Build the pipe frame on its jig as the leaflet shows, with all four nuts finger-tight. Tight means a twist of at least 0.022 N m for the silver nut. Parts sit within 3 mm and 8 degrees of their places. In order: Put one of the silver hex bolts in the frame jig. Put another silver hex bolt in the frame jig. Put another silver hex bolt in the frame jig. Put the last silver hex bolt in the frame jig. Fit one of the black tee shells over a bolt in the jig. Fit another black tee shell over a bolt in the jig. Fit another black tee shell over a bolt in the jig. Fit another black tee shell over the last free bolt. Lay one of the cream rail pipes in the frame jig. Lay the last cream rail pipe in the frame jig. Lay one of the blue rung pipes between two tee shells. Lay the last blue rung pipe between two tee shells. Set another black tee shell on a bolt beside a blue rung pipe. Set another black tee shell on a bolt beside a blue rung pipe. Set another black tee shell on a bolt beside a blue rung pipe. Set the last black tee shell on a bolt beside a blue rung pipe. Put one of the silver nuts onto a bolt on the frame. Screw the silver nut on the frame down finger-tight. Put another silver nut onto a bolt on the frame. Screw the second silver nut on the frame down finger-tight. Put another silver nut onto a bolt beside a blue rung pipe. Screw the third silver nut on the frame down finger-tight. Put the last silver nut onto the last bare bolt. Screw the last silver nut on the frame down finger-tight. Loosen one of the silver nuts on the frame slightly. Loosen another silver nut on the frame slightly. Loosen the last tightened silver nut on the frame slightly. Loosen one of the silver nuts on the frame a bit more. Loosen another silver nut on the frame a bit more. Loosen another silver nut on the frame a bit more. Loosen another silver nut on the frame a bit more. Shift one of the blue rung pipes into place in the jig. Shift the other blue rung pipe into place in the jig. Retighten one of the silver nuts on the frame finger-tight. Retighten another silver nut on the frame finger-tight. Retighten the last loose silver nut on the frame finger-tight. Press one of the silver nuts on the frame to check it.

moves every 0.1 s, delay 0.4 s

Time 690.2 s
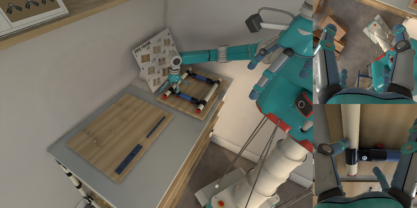C545 R526692476506600497532495405064t500453623i597500608m500530613r404500609e595637490 L562559322500600500453500588126t500573623i573500623m500427623r427500623e620539295

Rt500518498i497500502m500491493r502500502
Rt500521497i495500504m500491492r504500503
Rt500513499m500496497r505500504
Ri495500504m500501501
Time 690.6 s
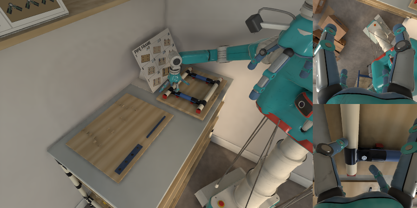C545 R526692476506600496532495405056t500450623i597500608m500519611r404500609e595637490 L562559322500600500453500588126t500573623i573500623m500427623r427500623e620539295

Rt500508495i495500504m500494501r504500503
Rt500509494i495500503m500492499r504500503
Rt500512492i497500502m500486497r504500503
Rt500514489i498500502m500492497r503500502
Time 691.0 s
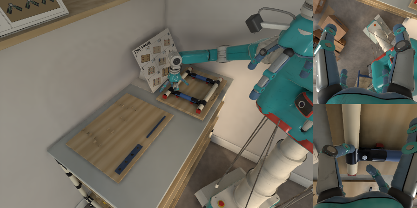C545 R526691476506600497532495405035t500465622i592500612m500514606r408500612e595636490 L562559322500600500453500588126t500573623i573500623m500427623r427500623e620539295

Rt500514487i498500501r503500502
Rt500515488m500494498
Ri499500500m500489497r503500502
Ri498500501m500489497r503500502
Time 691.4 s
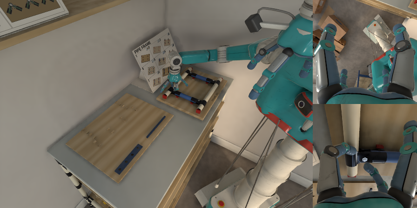C545 R526692477506600497531495405020t500470617i587500615m500503605r412500615e595637490 L562559322500600500453500588126t500573623i573500623m500427623r427500623e620539295

Rt500514490m500492496
R500497494i497500502m500495497
R500502494t500515489
R500504493r501500500
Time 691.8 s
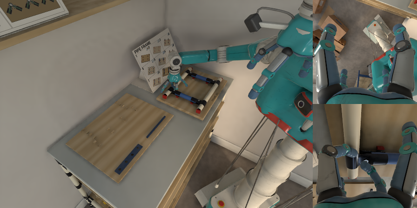C545 R526693478506600496531495405009t500472614i585500617m500494602r415500617e595637490 L562559323500600500453500588126t500573623i573500623m500427623r427500623e620539295

R500503492i499500501m500499499r501500501
Rt500514491i498500501m500498499r502500501
Rt500515491m500498498r502500501
Ri498500501r501500500
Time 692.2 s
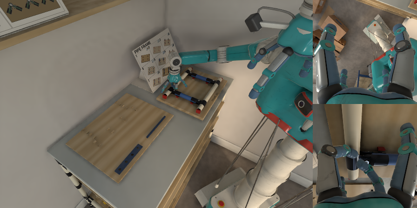C545 R526694478506600497531496405002t500474611i582500618m500490600r417500618e595637490 L562559323500600500453500588126t500573623i573500623m500427623r427500623e620539295

Rt500515491i498500501m500498499r502500501
Rt500516490m500498499r502500501
Ri498500501m500498499r503500501
Ri498500501m500499498r503500501
Rt500517489i498500501m500499498r502500501
Ri498500501m500499498r502500501
Ri498500501m500499499
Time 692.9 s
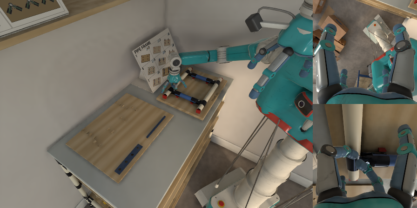C545 R526694478506600498531496405000t500475610i579500620m500486597r422500620e595637490 L562559323500600500453500588126t500573623i573500623m500427623r427500623e620539295

Rt500517489m500499500
Rr501500501
hold
Ri499500500
Rr501500500
Ri499500500
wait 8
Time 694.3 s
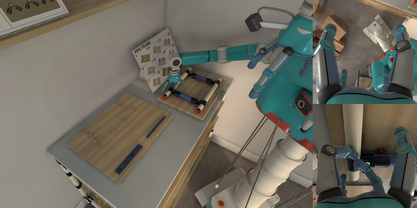C545 R526694478506600498531496405000t500476610i575500622m500485596r425500622e595637490 L562559323500600500453500588126t500573623i573500623m500427623r427500623e620539295

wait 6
R501501487t500515490i498500501m500502501r503500501
R501503484498500500500t500514491m500503503r502500501
R501503485498501500500t500515490i499500501m500502501r501500501
R499501487498502500500i501500500m500500501r499500500
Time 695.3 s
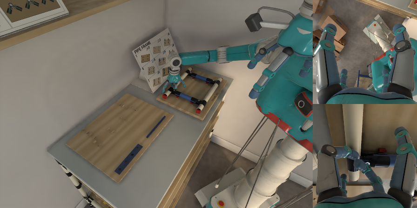C545 R526694478506600498531496405000t500476610i575500622m500485596r425500622e595637490 L562559323500600500453500588126t500573623i573500623m500427623r427500623e620539295

R499501488498503499500t500516490m500499499
R500501489498506499500
R500501489499519499500
R500501489500534499500e501515489
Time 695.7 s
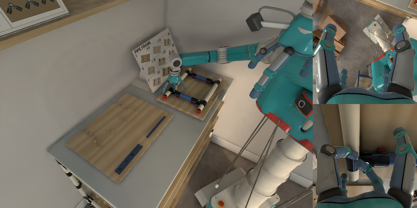C545 R526695477505600498527496404000t500475610i574500622m500487597r426500623e595638489 L562559323500600500453500588126t500573623i573500623m500427623r427500623e620539295

R502501490501541498500e501517487
R503500491501542498500e501516488
R500497499502543499500t500512494m500498501
R499499500502543499500
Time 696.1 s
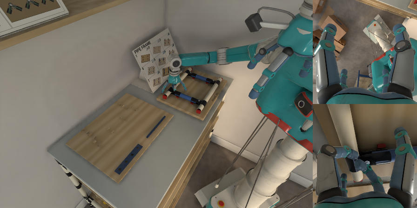C545 R525695477506600497497498400000t500476610i575500622m500486597r426500622e595641487 L562559323500600500453500588126t500573623i573500623m500427623r427500623e620539294

R499501498503544499500
R500500499503543499500t500509494i496500502e501505495
R500498500503543499500m500499502e500497502
R501498502503540499500t500500504i520500487m500517516r478500486
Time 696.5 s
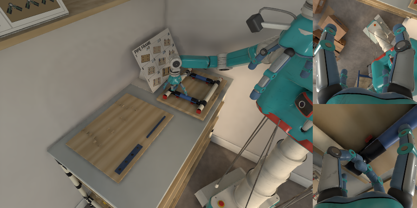C545 R526695474506600496438500422000t500488606i579500620m500486595r426500622e595647482 L562559323500600500453500588126t500573623i573500623m500427623r427500623e620539295

R501499501501525499500t500502504e500502499
Ri517500488
Rt500504501
Rt500504500
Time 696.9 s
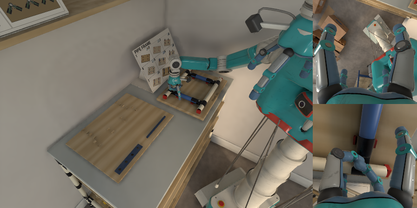C545 R526695475506600497403505474000t500489608i579500620m500486596r421500621e595648481 L562559322500600500453500588126t500573623i573500623m500427623r427500623e620539294

R500502499500500500500t500498500m500519512
Rt500493500m500523512
R500501498500496500500t500491499
R501499499498476501500t500492500m500516509
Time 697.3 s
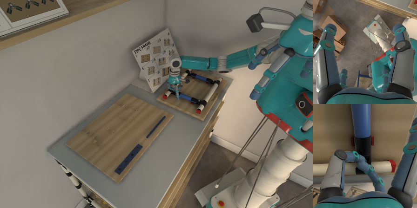C545 R526694475506600496402505482000t500492611i596500609m500492600r404500609e595648482 L562559322500600500453500588126t500573623i573500623m500427623r427500623e620539294

R501496500497454502500t500493502m500507503
R501496500497445502500t500497502
R501498500497444502500t500502501
R500498500496444503500
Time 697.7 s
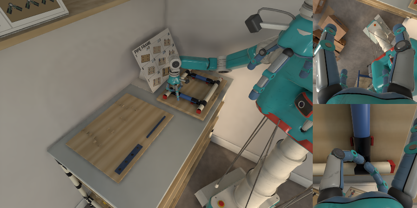C545 R526694474506600496406504468013t500485610i596500608m500512610r404500609e595647483 L562559322500600500453500588126t500573623i573500623m500427623r427500623e620539295

R500498501496444503500
R501500501497445502500e498488507
R501501501497448502500
R500500500498468501500t500501500
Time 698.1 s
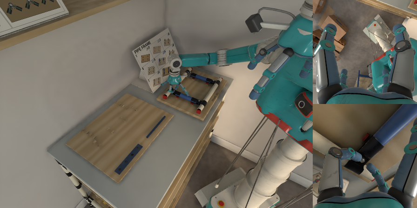C545 R526694474506600496462499408016t500484612i596500608m500514611r404500609e594639489 L562559322500600500453500588126t500573623i573500623m500427623r427500623e620539295

hold
R501499500500499500500
hold
R501499501500503500500
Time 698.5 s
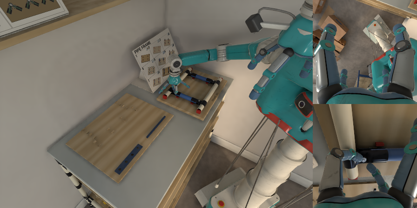C545 R526695474506600496530495405016t500485611i596500608m500514611r404500609e593634491 L562559322500600500453500588126t500573623i573500623m500427623r427500623e620539294

R501499501501520500500
R501499500502536499500
R500499500502527499500
hold
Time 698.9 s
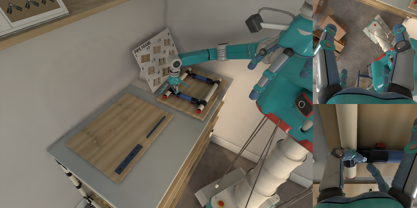C545 R526695474506600496530494405015t500486611i596500608m500514611r404500609e593634491 L562559322500600500453500588126t500573623i573500623m500427623r427500623e620539294

R500498500500501500500
hold
hold
hold
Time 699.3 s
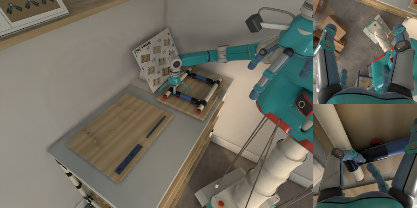C545 R526695474506600497495497400015t500486611i596500608m500514611r404500609e594636490 L562559322500600500453500588126t500573623i573500623m500427623r427500623e620539294

R501499503t500505500m500495500
R501500505
R501499503500501500500t500505500m500495500
R501498501500502500500t500505500m500495500
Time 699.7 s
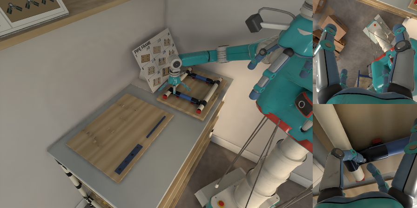C545 R526695474506600496495497400015t500486611i596500608m500514611r404500609e594636490 L562559322500600500453500588126t500573623i573500623m500427623r427500623e620539294

R501499500500503500500t500502498m500497498
R501499500500505500500t500503496i498500502m500494495r502500501
R500500500501517499500t500505496i497500503m500492494r503500502
R500500500502529499500i496500503m500493496r504500503
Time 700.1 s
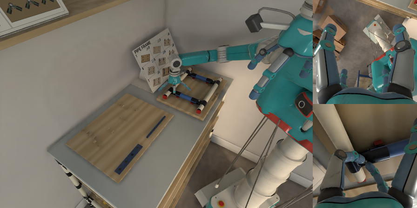C545 R526695476506600496494497400006t500491612i596500608m500510612r404500609e594636490 L562559322500600500453500588126t500573623i573500623m500427623r427500623e620539294

R501499500502534499500i495500504m500492495r503500503
R501499500502532498500t500506497i495500504m500491495
R500499500501520499500t500507496i496500503m500490494r505500503
Rt500507495i495500503m500489493r503500502
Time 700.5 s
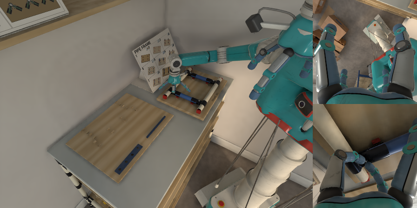C545 R526695476506600496469498405005t500491611i594500611m500510611r407500611e595638489 L562559322500600500453500588126t500573623i573500623m500427623r427500623e620539294

Rt500508495i496500503m500488492r503500502
R500500500500500500500t500508494i496500502m500487491r504500503
Rt500506495i498500501m500490493r503500502
R500499500t500502499i500500499m500496498r501500500
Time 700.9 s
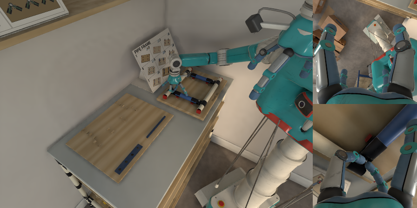C545 R526695476506600496442500419005t500492612i588500615m500510612r411500614e595640488 L562559322500600500453500588126t500573623i573500623m500427623r427500623e620539294

Rt500499500i502500499m500501500r498500498
R500498500t500498500m500502500r497500498
Rt500496500m500504500
Rt500495500m500505500
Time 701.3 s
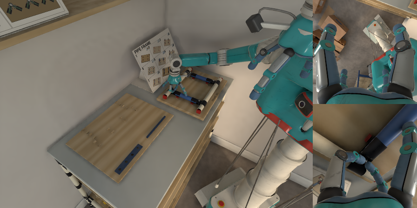C545 R526695476506600496441500419005t500492612i585500616m500510612r414500616e595640488 L562559322500600500453500588126t500573623i573500623m500427623r427500623e620539294

Rt500496500i504500497r497500498
Ri506500495m500502500r495500496
Ri507500495r494500496
Ri505500496r495500496
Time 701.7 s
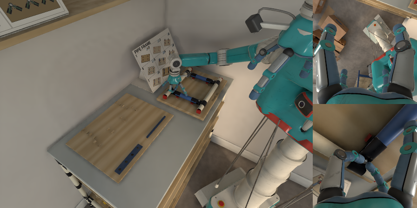C545 R526695476506600496441500419011t500488612i587500615m500513612r411500614e595640488 L562559322500600500453500588126t500573623i573500623m500427623r427500623e620539294

R501498500i504500497
R501498500499491500500e500500500
R501498500498474501500
R500498500498463502500
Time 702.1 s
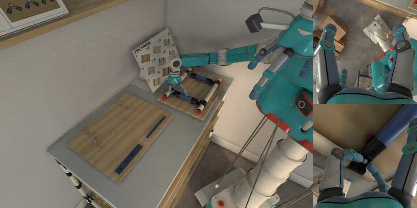C545 R526695476506600496442500419015t500486612i594500610m500515612r405500610e595640488 L562559322500600500453500588126t500573623i573500623m500427623r427500623e620539294

R500498501498459502500
R500498500498459502500
R501499500498459501500
R501499500498468501500
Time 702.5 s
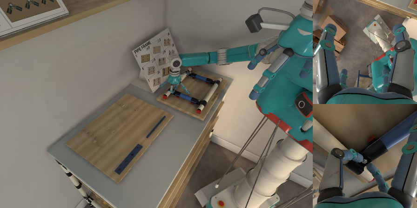C545 R526694475506600496472498404015t500486612i596500608m500515612r404500609e595638489 L562559322500600500453500588126t500573623i573500623m500427623r427500623e620539294

R501499501499485500500
hold
R502499501500500500500
hold
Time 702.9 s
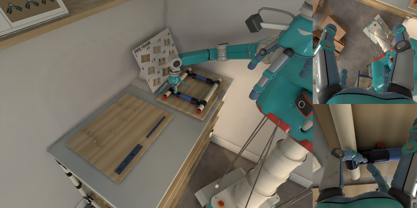C545 R526694475506600496529495404015t500486612i596500608m500514611r404500609e594633492 L562559322500600500453500588126t500573623i573500623m500427623r427500623e620539294

Rt500506499m500495500
R501500500
R501501500500501500500t500505500
R500500500500503500500t500505500m500496501
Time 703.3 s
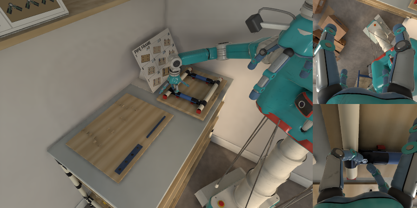C545 R526694476506600496532495405015t500486612i596500609m500514611r404500609e594633492 L562559322500600500453500588126t500573623i573500623m500427623r427500623e620539294

R500500500500504500500t500499500m500497501
R501500500500505500500m500497501
R501500500501513500500t500503498m500498499
R500500500502528499500t500507497i498500502m500497498r502500502e502511494
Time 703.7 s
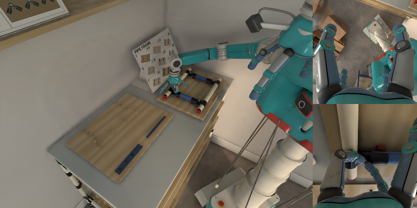C545 R526695476506600496530495405004t500491612i596500609m500509610r404500609e594633492 L562559322500600500453500588126t500573623i573500623m500427623r427500623e620539294

R500500500502538498500t500507496i497500502m500497497r504500503
R501500500502541498500i497500503m500494496
R500500500502541499500t500506496i497500503m500493495r503500502
R500500500502542499500t500507495i495500504m500492494r504500503
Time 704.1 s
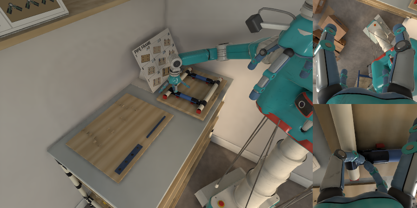C545 R526695476506600497507496400003t500491611i596500609m500508610r404500609e594635491 L562559322500600500453500588126t500573623i573500623m500427623r427500623e620539294

R500500499503542498500i498500502m500491494
R500500500503542498500
R500500500502541499500t500508494i501500499m500490492r503500502
R500500500502541499500
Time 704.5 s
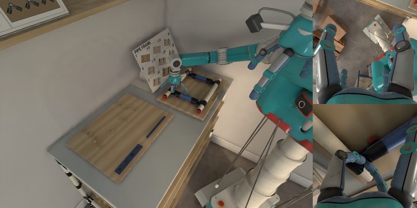C545 R526695476506600496448499415003t500492611i592500612m500508610r409500613e595640488 L562559322500600500453500588126t500573623i573500623m500427623r427500623e620539294

R500500500502533499500t500509493m500488491r503500502e499512489
R500500500501516499500
Rt500510492i501500499m500487490r503500502
hold
